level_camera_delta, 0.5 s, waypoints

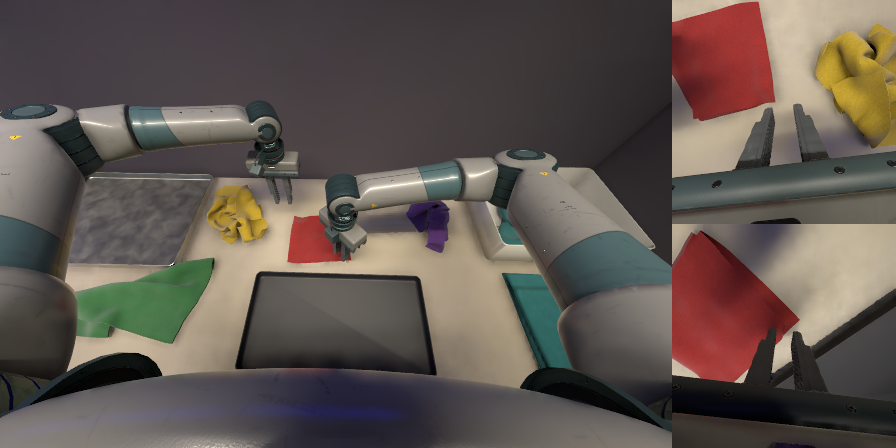R 16 637 331, 1 100 0, 66 0 -75, 22. L -161 568 482, 0 100 0, -100 0 3, 28. Base. Camera 681, 0 83 56, 100 0 0

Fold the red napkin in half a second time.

R500526500500500500500 L500500500 B500500500
